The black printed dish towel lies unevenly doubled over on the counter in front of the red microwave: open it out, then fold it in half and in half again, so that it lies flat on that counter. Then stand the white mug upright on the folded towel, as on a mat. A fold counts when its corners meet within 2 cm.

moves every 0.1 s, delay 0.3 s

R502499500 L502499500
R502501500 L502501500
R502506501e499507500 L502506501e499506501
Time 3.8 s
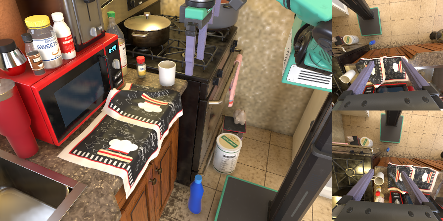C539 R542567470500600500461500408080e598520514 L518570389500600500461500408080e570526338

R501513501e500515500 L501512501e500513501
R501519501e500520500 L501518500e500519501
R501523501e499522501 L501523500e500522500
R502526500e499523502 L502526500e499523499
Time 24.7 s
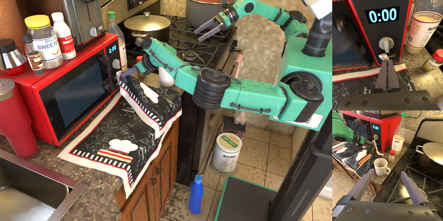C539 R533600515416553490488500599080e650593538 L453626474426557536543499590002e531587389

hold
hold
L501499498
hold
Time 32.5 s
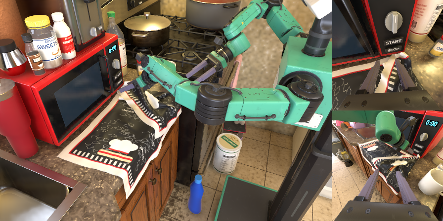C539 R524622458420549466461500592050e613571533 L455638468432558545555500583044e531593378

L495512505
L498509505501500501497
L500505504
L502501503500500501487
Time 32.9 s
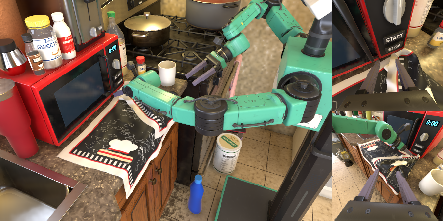C539 R523622458420549466461500592050e613571533 L449645469442558558571500571044e531603381

L503499503
L505498504500500500489
L506498503
L505499503500500500491
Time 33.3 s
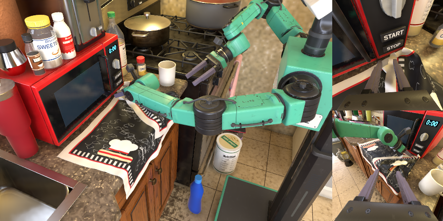C539 R523622458420549466461500592050e613571533 L449647471442557558571500571031e531604382

L505499503
L505499503500500500494
L505499502500500500494
L504499502
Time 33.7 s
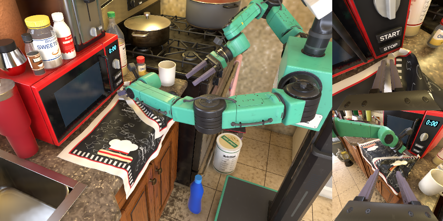C539 R523622458420549466461500592050e613571533 L451647473442557558571500571011e531603383

L503499502
L503499502
L503499501
hold
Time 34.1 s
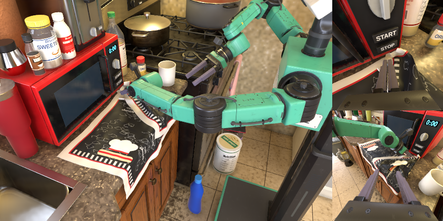C539 R523622458420549466461500592050e613571533 L452647474442557558571500571002e531603383

L502497498500499500500
L502496496500498500500
L503493492500497500500
L504489488500495500495e500486491
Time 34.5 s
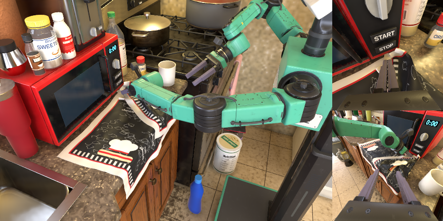C539 R523622458420549466461500592050e613571533 L452647474442557558571500571001e531602383

L505486485500494500500
L505484482500493500500
R501499500 L504488486500494500500
hold
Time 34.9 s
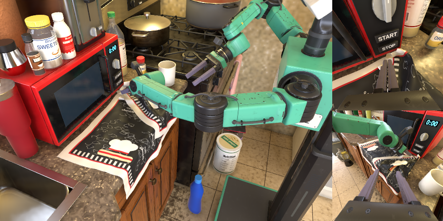C539 R523622458420549466461500592050e613571533 L453644471439557555567500574000e531599380

hold
L500500507499493498527
L500500512498487497540
L500499514497485497540
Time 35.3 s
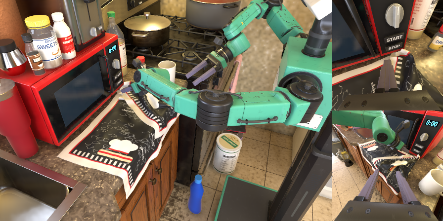C539 R523622458420549466461500592050e613571533 L454640466435557551561500579000e532594376

L499499513498486497540
L498500510498490498525
L498500507499494499500
L497502505500497499500
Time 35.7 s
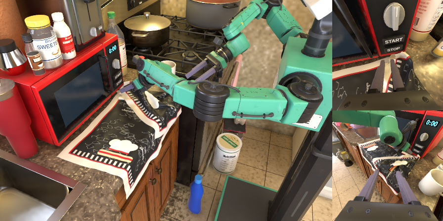C539 R523622458420549466461500592050e613571533 L453640470431561539549500587031e531592384

L497504504
L497507504
L496509503
L496511503500500501500
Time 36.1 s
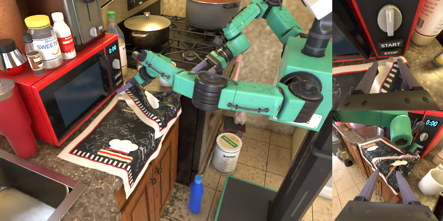C539 R523622458420549466461500592050e613571533 L452641474429563531540500592056e531592394

L497511502
L499506501
hold
L501499499
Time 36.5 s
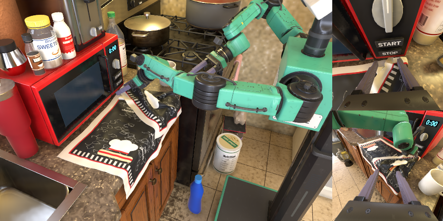C539 R523622458420549466461500592050e613571533 L450645475429563530539500592056e531594397

hold
hold
L502499501500500500489
L503499503500499500480
L504499505
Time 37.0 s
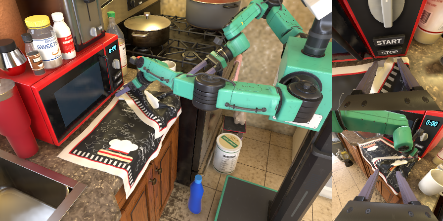C539 R523622458420549466461500592050e614571533 L449647476428563531539500592056e532595398

L504499505500500500489
L503499504
L503499504500500500490
L503499504500500500490
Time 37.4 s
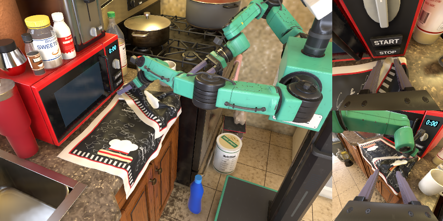C539 R523622458420549466461500592050e614571533 L450647477428563530539500592036e532595400

L503499503500500500493
L503499503
L503499503500500500491
L503499503500500500496
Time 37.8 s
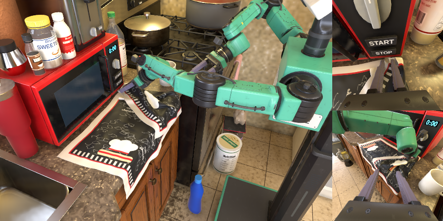C539 R523622458420549466461500592050e613571533 L451647480429563530539500592017e532596402

L503499503
L503499502500500500495
hold
hold
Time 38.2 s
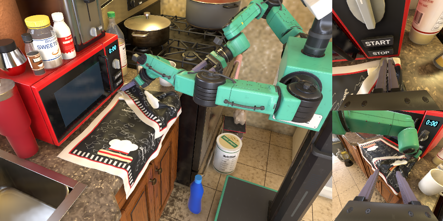C539 R523622458420549466461500592050e613571533 L451647481429563530539500592002e533596403

hold
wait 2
L502497497501500501500
L503495494
L505491489501500502500
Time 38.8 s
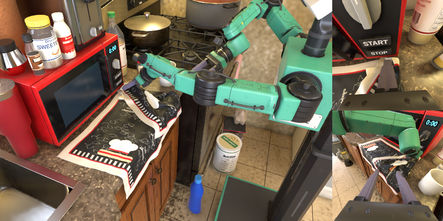C539 R523622458420549466461500592050e614571533 L452647482429563530539500592000e533596404

L507488484501500502500
L508485481501500502500
L508485480501500503500
L505491487
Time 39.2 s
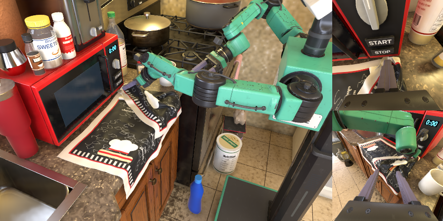C539 R523622458420549466461500592050e614571533 L453644478427561531539500592000e531593397

L502497495
hold
hold
hold
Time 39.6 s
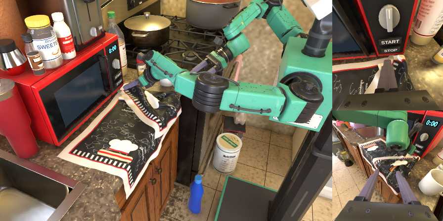C539 R523622458420549466461500592050e614571533 L455640472425558532539500592000e531590390

hold
L502498499
hold
hold
hold
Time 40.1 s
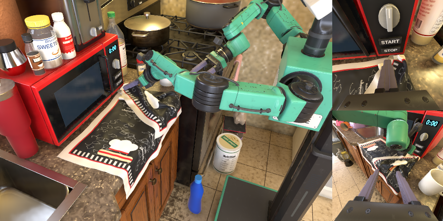C539 R523622458420549466461500592050e613571533 L455640472425559531539500592000e531590390

L498502501499500498535
L495505503499500497540
L494507503499500497540
L495507502499500498540
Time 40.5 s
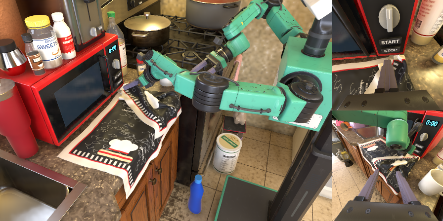C539 R523622458420549466461500592050e613571533 L455640472426559531539500592000e531590390

L495507502499500499518
L496506502
L496506501
L496507501
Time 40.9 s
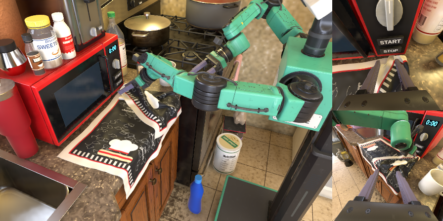C539 R523622458420549466461500592050e613571533 L452644474428563530539500592052e531592394

L496508501
L497507501
hold
L501500500
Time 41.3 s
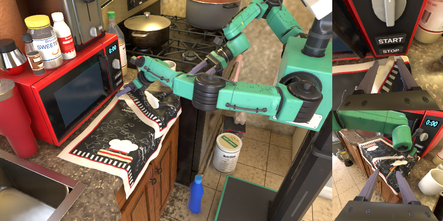C539 R523622458420549466461500592050e613571533 L450647475428563530539500592052e531595397

hold
hold
hold
hold
hold
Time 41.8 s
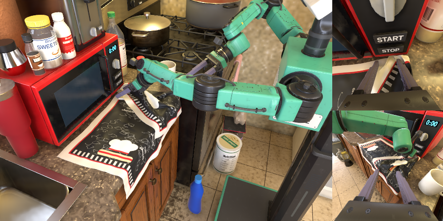C539 R523622458420549466461500592050e614571533 L449649475428563530539500592052e532596398

hold
L500500499
hold
hold
L502501499
L502502499500501500500
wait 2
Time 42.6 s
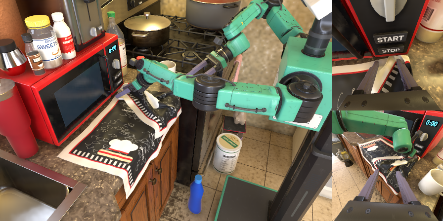C539 R523622458420549466461500592050e614571533 L449649475428563530539500592052e532596399

L502501501500500499490
L503500502500499499490
L503500503499499499490
L503500504499500500490
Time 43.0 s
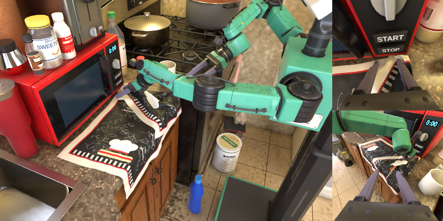C539 R523622458420549466461500592050e613571533 L449649475428563531539500592052e532596398

L504500505500500500490
L504500504500500500490
L503500503500500500490
L503500504500500500490
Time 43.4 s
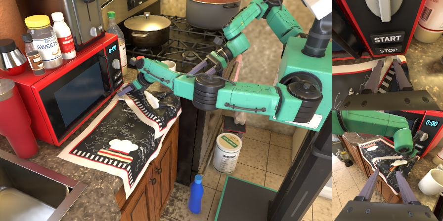C539 R523622458420549466461500592050e613571533 L449649477429563530539500592032e532596400

L503500504
L503500503499500500494
L502500503
L502501503
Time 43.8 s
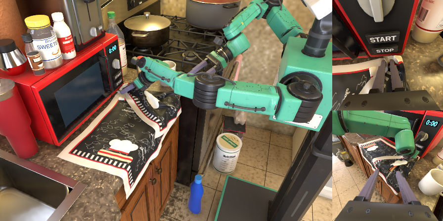C539 R523622458420549466461500592050e613571533 L450649479429563530539499592012e532596401

L503500503
L503500502
hold
hold
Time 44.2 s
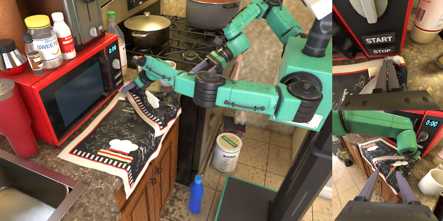C539 R523622458420549466461500592050e613571533 L451649480428563530538500592003e533596403

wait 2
L502498498
L504496495501500500500
L505492492501500501500
L506487488501500502500
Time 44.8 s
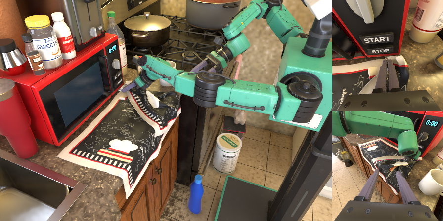C539 R523622458420549466461500592050e613571533 L451649481428563530538500592003e533596403

L508485485501500503500
L509484485501500503500
L506490490501500502500
hold
